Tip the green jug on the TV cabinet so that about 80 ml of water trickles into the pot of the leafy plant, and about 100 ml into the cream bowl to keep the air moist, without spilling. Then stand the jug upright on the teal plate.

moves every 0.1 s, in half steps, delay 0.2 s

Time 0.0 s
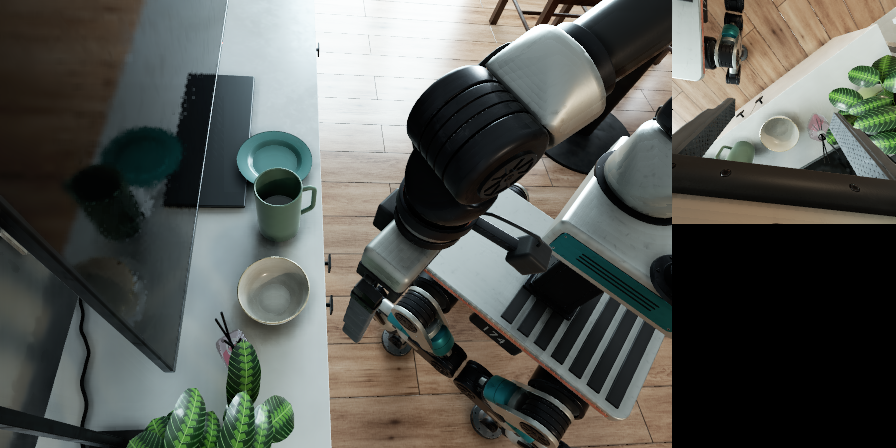C557 R528620302500600500434500425128e597510339

hold
R499502502499502502500
R497504507499508502500
R495510517500516506500
R493518529498528510500
R489528543498540516500
R486536557496552520500
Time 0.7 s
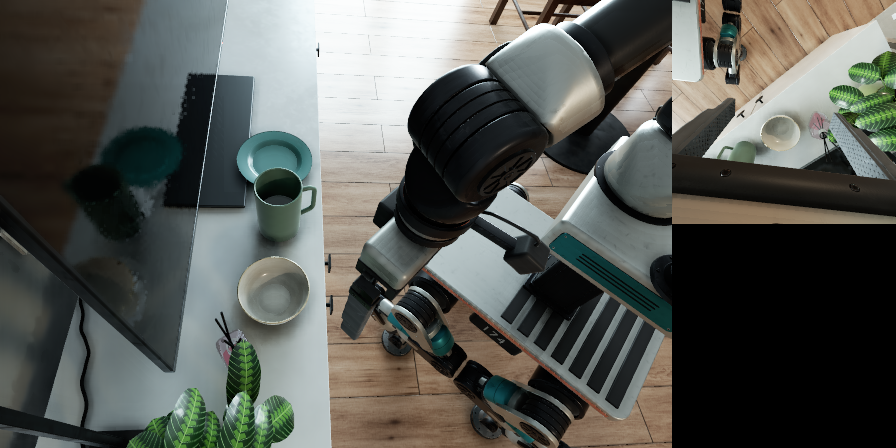C557 R527621303499600500431499427128e598510339

R481544570492564525500
R479548580489572528500
R477552586486578531500
R477554590483580532500
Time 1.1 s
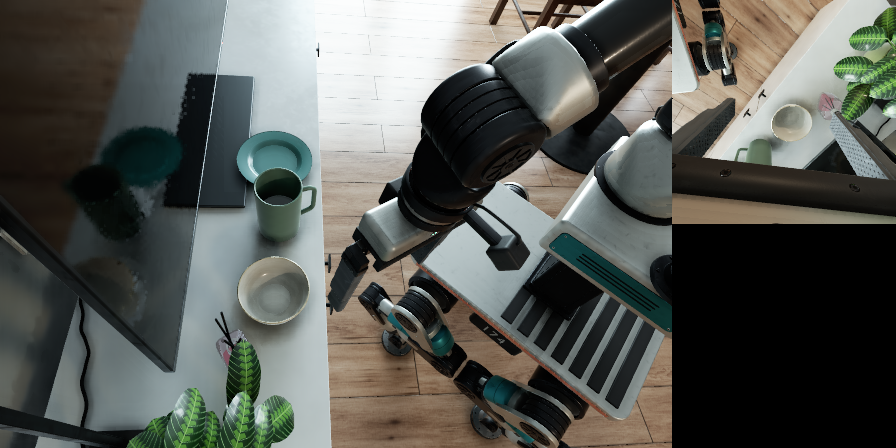C557 R526625309491600500418492443128e601508340

R477552590480580533500
R477552590477580532500
R477552590472578532500
R477552590470578533500
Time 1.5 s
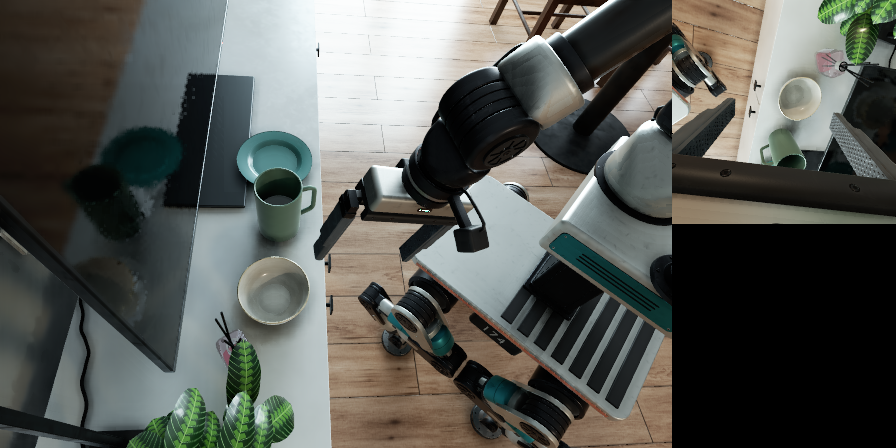C557 R522634322474597499405474483128e604506341

R477552592466576532500
R477552592463574533500
R478552594461572534500
R479550593456570534500e425534580
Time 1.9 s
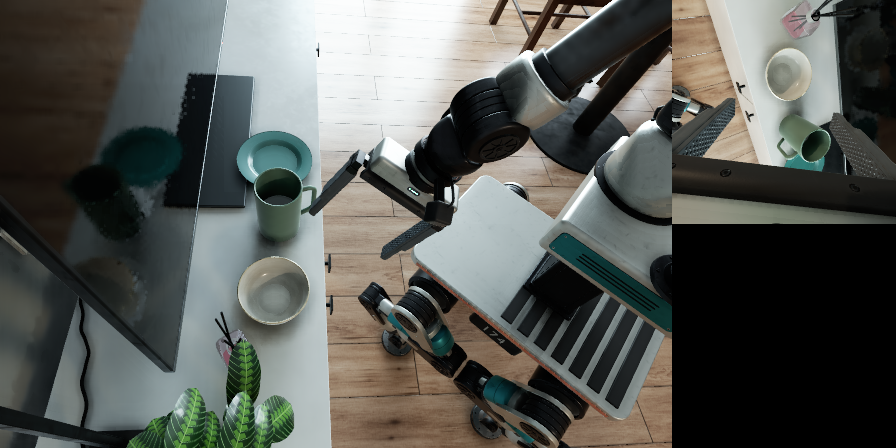C557 R518643338455589500416458534128e601508341

R479548591453568533500
R478548588450564534500
R478550588446562534500
R479550586444560534500e420580632
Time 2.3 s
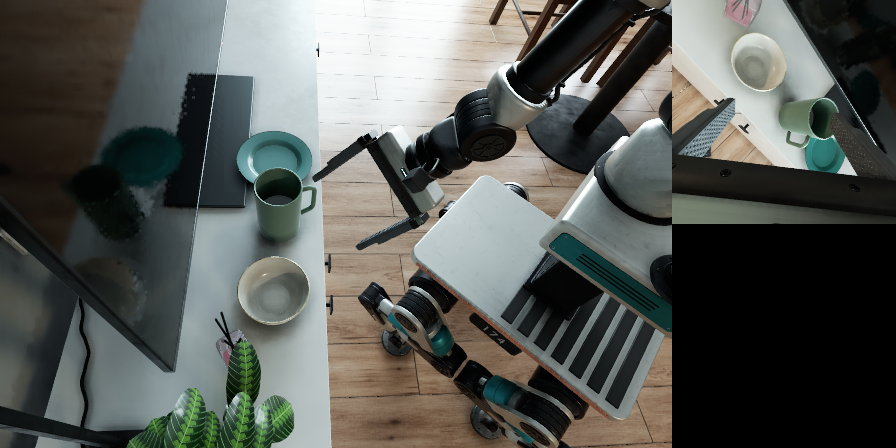C557 R514651353440580501445457572128e589513352

R478552584444554532500e432594656
R474556576450548530500e446608670
R470560566456540525500e463618670
R468562554463532522500e477622661
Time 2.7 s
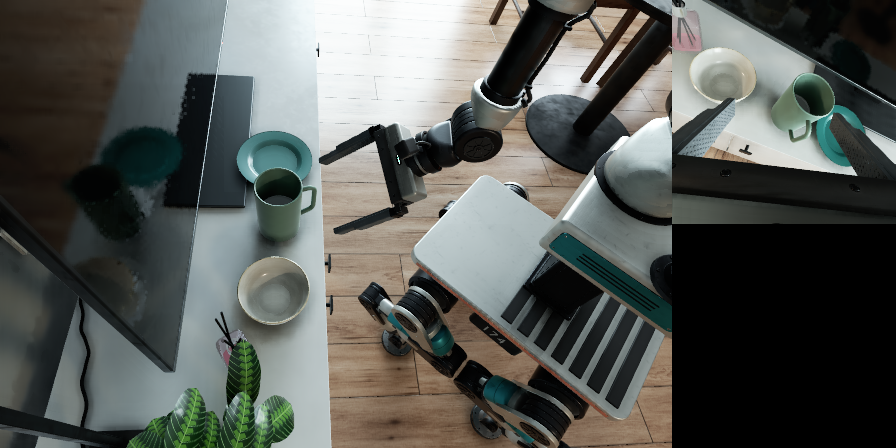C557 R511659365429570502475473593128e577524372

R467560541474522518500e490616636
R470554527482514512500e497602606
R475546514e499578573
R482534508e498554542
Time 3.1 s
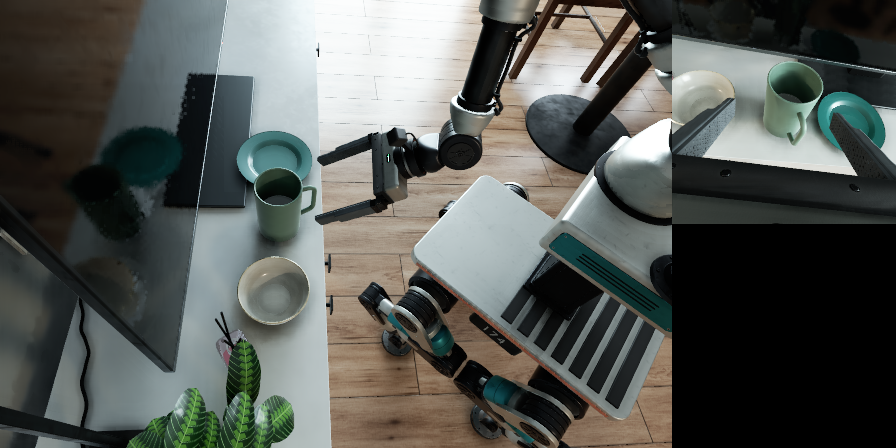C557 R506669376420560503500496600128e571542397

R488522504
hold
hold
hold
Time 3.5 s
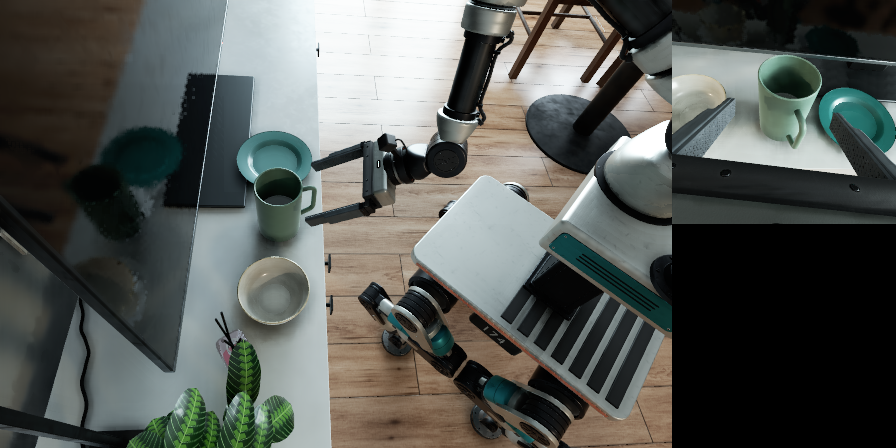C557 R502676378418557503504500600128e571553406

hold
R493510502499502502500e500520515
R482522502500502504500e501544530
R468542505499502508500
R453558505500500511500
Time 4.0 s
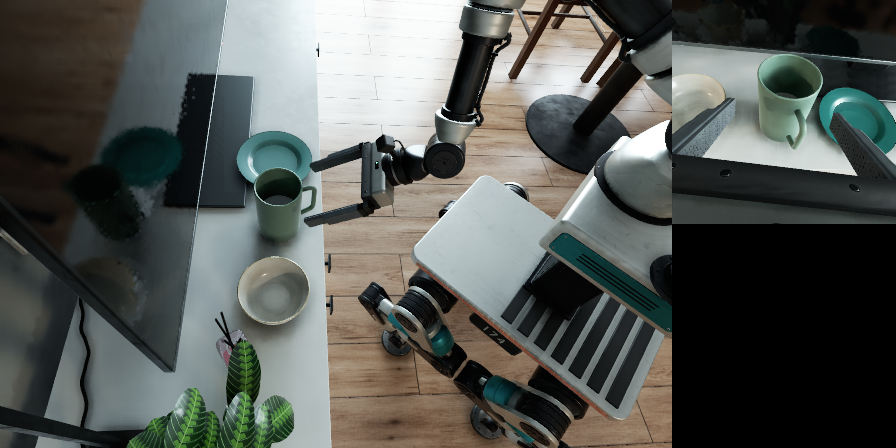C557 R502676378418557503504500600128e571554407

R441566507500500511500
R437564507500500511500
R438556506
R440546504500500504500
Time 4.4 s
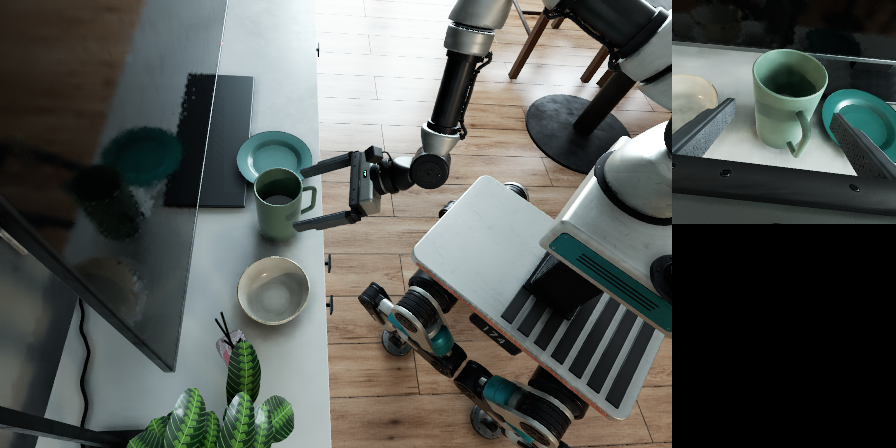C557 R495684379415553503504500600128e569566411

R445536502e482540484
R454528501e482532480
R465520501
R476514501
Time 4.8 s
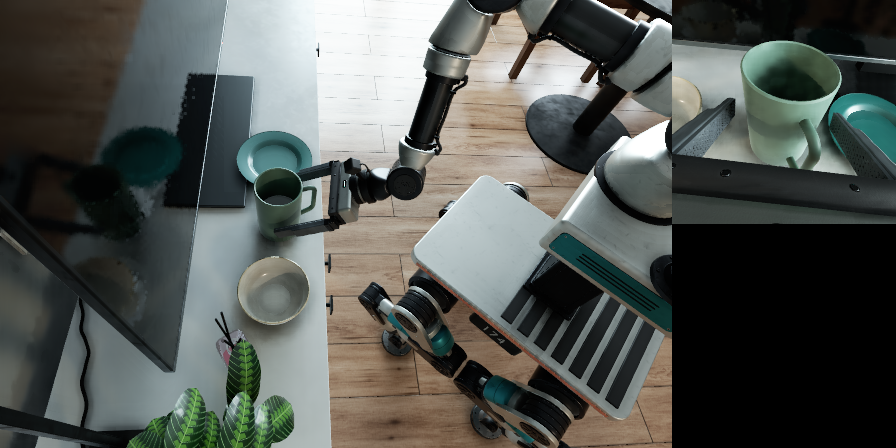C557 R486692380414550504504500600128e566577410

hold
hold
R498502499
hold
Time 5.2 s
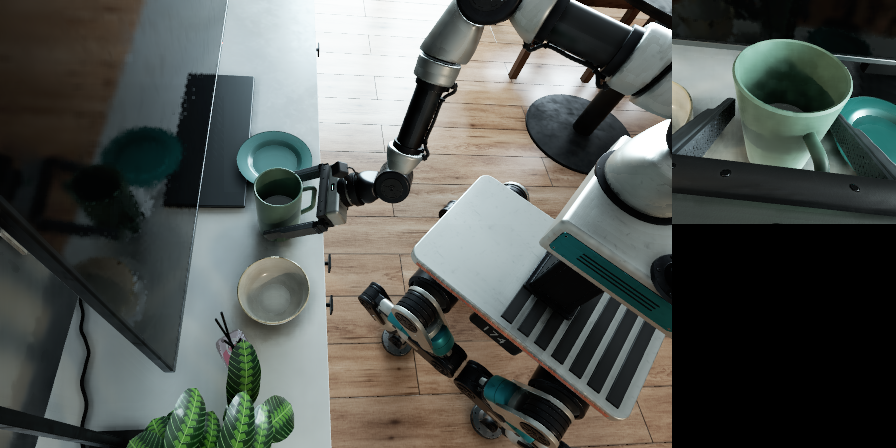C557 R481695380414550504504500600128e564579408

R500502500500500500460
R500500500500500500460
R500500500500500500460
R500500500500500500460
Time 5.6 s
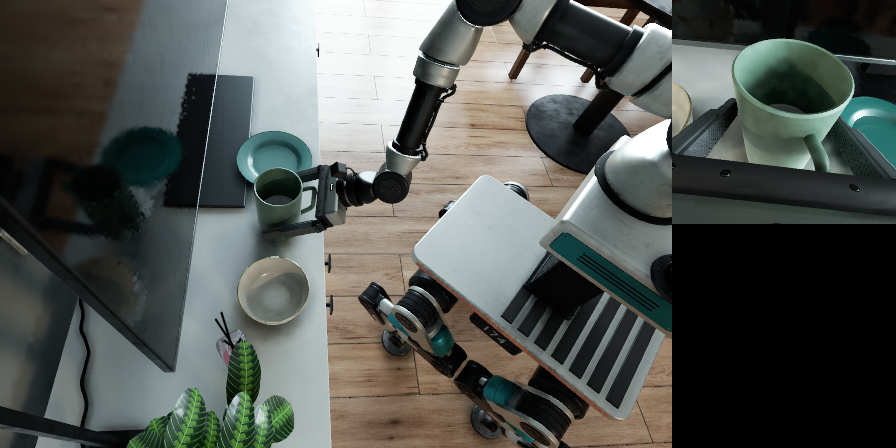C557 R481695380414550504504500600111e564580408

R500500500500500500490
R500500500500500500490
R502496501500500500490
R502488501
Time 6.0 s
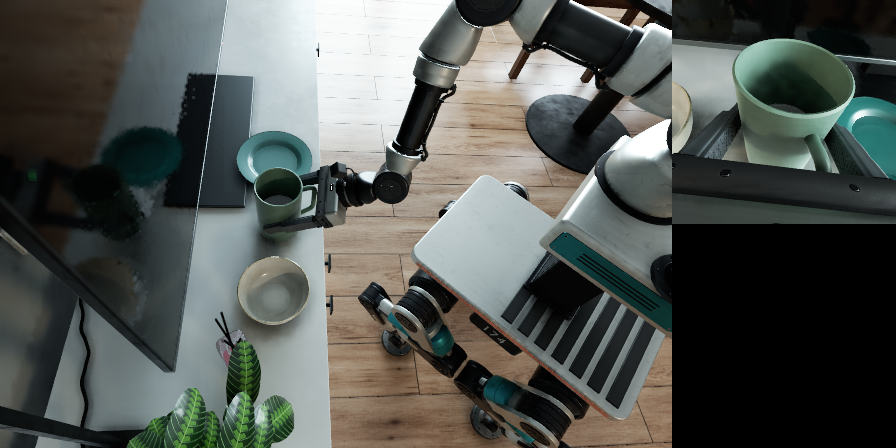C557 R481695380414550504504500600097e564580408

R506470500
R508446501
R514424501
R521404502e523410502
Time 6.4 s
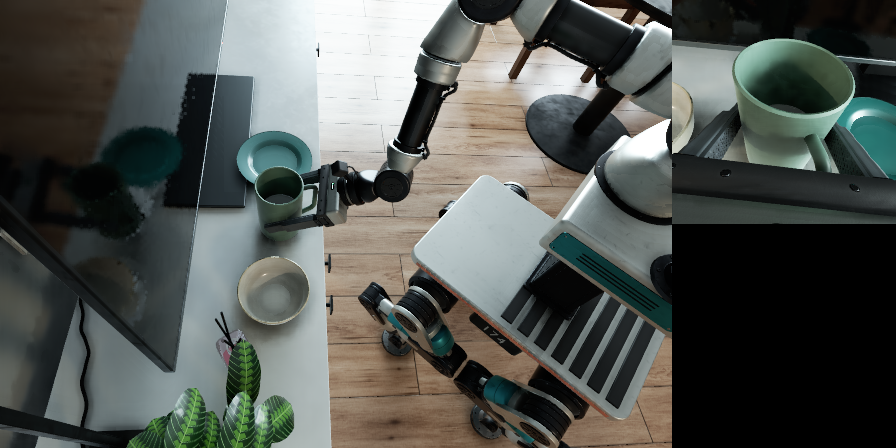C557 R481693380414551504504500600097e564579408

R523404501e524410499
R521416502
R514440501
hold
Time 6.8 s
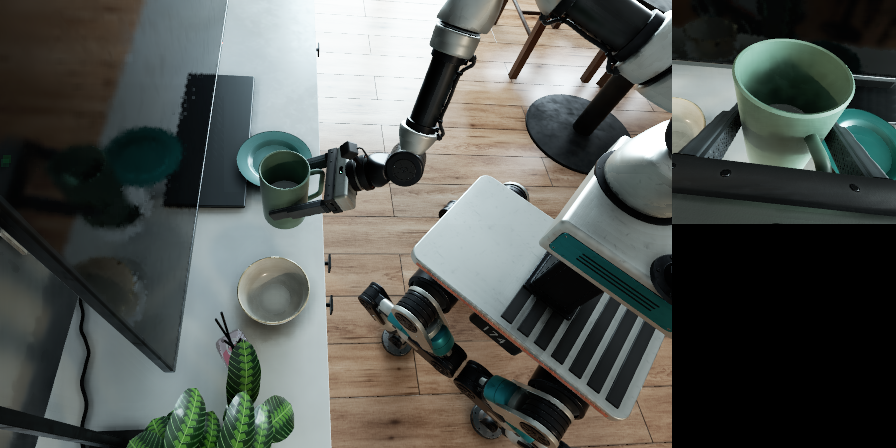C557 R484680380414551504504500600097e568566409

hold
hold
hold
hold
